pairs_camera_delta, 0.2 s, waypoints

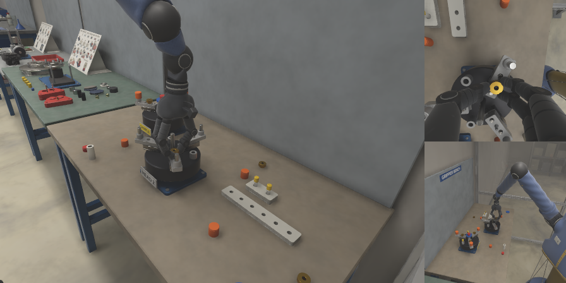R -113 22 786, -10 89 45, -78 21 -58, 16, tips 0 -21 176, 15 19 177, -15 15 177. Base. Camera 540, 5 -88 -48

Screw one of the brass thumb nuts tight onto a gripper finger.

position x=+1 y=+0 z=-2 rotation rx=-1.9 ry=+32.3 rz=+18.0 grip=-15 thumb thumb_x=+0 thumb_y=+24 thumb_z=-11 index index_x=+0 index_y=-19 index_z=-7 middle middle_x=+0 middle_y=-19 middle_z=-8 | base forward=+0 left=+0 turn_left=+0.1
